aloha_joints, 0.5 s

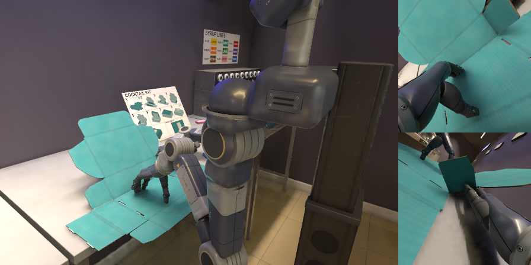R joints 26 49 -45 43 102 -83 -94, 563 -87 859, 2 53 -84, 5 84 54, 32, tips 59 103 74, 27 146 93, 4 153 102, -17 145 97, -40 122 85. L joints -17 3 -6 125 -13 -90 16, 404 106 896, 4 0 -100, -100 4 -4, 96, tips 17 8 123, 21 -106 124, 3 -108 125, -13 -107 122, -28 -104 102. Torso joints 581. Base. Camera -129 650 1368, 52 -79 -31, -83 -56 4
[-0.290, 0.045, -0.108, 2.181, -0.223, -1.575, 0.283, 1.00, 0.017, 0.008, 0.123, 0.021, -0.106, 0.124, 0.003, -0.108, 0.125, -0.013, -0.107, 0.122, -0.028, -0.104, 0.102, 0.455, 0.851, -0.777, 0.749, 1.780, -1.441, -1.644, 0.33, 0.059, 0.103, 0.074, 0.027, 0.146, 0.093, 0.004, 0.153, 0.102, -0.017, 0.145, 0.097, -0.040, 0.122, 0.085, 0.581, 0.000, 0.000, 0.000]

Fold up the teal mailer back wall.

[-0.287, 0.029, -0.106, 2.159, -0.204, -1.561, 0.278, 1.00, 0.019, 0.008, 0.123, 0.021, -0.106, 0.124, 0.008, -0.103, 0.127, -0.013, -0.107, 0.122, -0.028, -0.104, 0.102, 0.386, 0.903, -0.761, 0.743, 1.793, -1.435, -1.598, 0.33, 0.054, 0.105, 0.073, 0.029, 0.148, 0.090, 0.004, 0.153, 0.102, -0.017, 0.145, 0.097, -0.040, 0.122, 0.085, 0.580, 0.000, 0.000, 0.000]
